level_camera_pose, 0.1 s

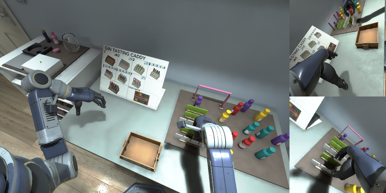R 236 592 270, 0 100 0, 35 0 94, 41, tips 15 19 124, 24 74 126, 6 74 125, -10 40 66, -22 39 60. L -249 527 352, 0 100 0, -92 0 -39, 96, tips 15 12 123, 21 -106 124, 4 -106 125, -13 -107 122, -28 -104 102. Base. Camera 710, 0 78 63, 100 0 0
R559648318500600500535500594041t500500500i500500500m500500500r500500500l500500500 L438632338500600500408500461096t500500500i500500500m500500500r500500500l500500500 B500500500

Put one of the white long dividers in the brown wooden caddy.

R557651315500600500536500593034t500503500i500496500m500495500r500500501
